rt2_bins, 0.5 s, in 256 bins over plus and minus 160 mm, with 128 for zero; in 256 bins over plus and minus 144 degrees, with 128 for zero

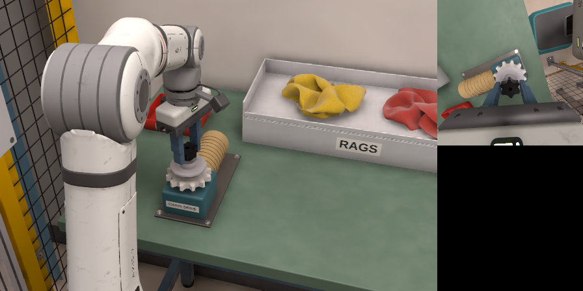R 514 133 993, 0 0 -100, -99 16 0, 41. Camera -199 -291 1612, 72 36 -59, 44 -90 -2

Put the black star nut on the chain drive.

0 128 128 128 128 129 75 186
